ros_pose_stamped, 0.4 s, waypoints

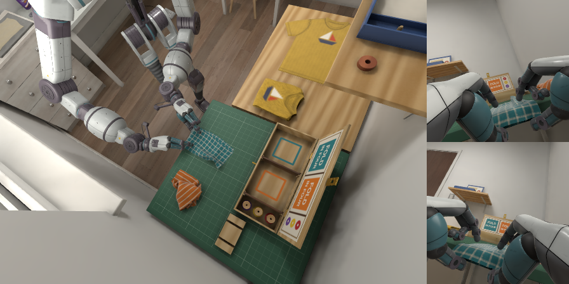R 575 -248 799, 49 65 -58, 61 22 76, 32, tips 21 22 153, 22 94 155, 9 54 93. L 548 -174 801, 80 -15 -58, -60 -23 -76, 33, tips 21 -21 153, 21 -94 155, 9 -54 93. Base. Camera 990 -231 1666, -36 9 -93, 63 76 -17
right_pose: {position: {x: 0.5752, y: -0.2481, z: 0.7988}, orientation: {x: 0.428, y: 0.778, z: 0.455, w: 0.064}}
right_gripper: {position: 0.0322}
right_thumb: {thumb_x: 0.0213, thumb_y: 0.0216, thumb_z: 0.1532}
right_index: {index_x: 0.0216, index_y: 0.0943, index_z: 0.1546}
right_middle: {middle_x: 0.0087, middle_y: 0.0542, middle_z: 0.0927}
left_pose: {position: {x: 0.5482, y: -0.1743, z: 0.8014}, orientation: {x: -0.678, y: 0.577, z: -0.395, w: 0.228}}
left_gripper: {position: 0.0327}
left_thumb: {thumb_x: 0.0210, thumb_y: -0.0213, thumb_z: 0.1534}
left_index: {index_x: 0.0215, index_y: -0.0944, index_z: 0.1551}
left_middle: {middle_x: 0.0089, middle_y: -0.0545, middle_z: 0.0932}
base: {forward: 0.0000, left: 0.0000, turn_left: 0.000}

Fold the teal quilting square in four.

right_pose: {position: {x: 0.5782, y: -0.2476, z: 0.7978}, orientation: {x: 0.429, y: 0.778, z: 0.455, w: 0.064}}
right_gripper: {position: 0.0407}
right_thumb: {thumb_x: 0.0213, thumb_y: 0.0146, thumb_z: 0.1532}
right_index: {index_x: 0.0216, index_y: 0.1013, index_z: 0.1546}
right_middle: {middle_x: 0.0087, middle_y: 0.0534, middle_z: 0.0919}
left_pose: {position: {x: 0.5511, y: -0.1737, z: 0.8003}, orientation: {x: -0.678, y: 0.577, z: -0.394, w: 0.228}}
left_gripper: {position: 0.0397}
left_thumb: {thumb_x: 0.0210, thumb_y: -0.0154, thumb_z: 0.1534}
left_index: {index_x: 0.0215, index_y: -0.1002, index_z: 0.1551}
base: {forward: 0.0000, left: 0.0001, turn_left: 0.000}
